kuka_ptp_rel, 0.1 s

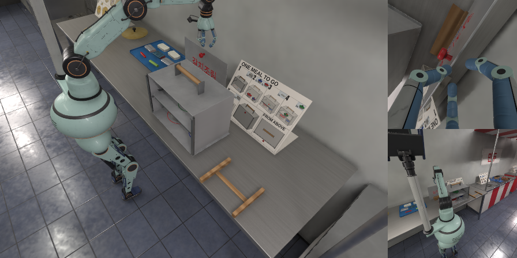R joints 16 45 45 1 86 -18, 624 -176 290, 0 0 -100, 100 3 0, 34, tips 0 -10 147, 28 17 147, -29 16 146. Torso joints 317. Base. Camera -165 -1133 938, 41 54 -73, 80 -59 1

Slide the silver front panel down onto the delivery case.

PTP_REL {A1 0.07, A2 -0.27, A3 1.11, A4 0.01, A5 -0.83, A6 0.16}
GRIP(34.9)
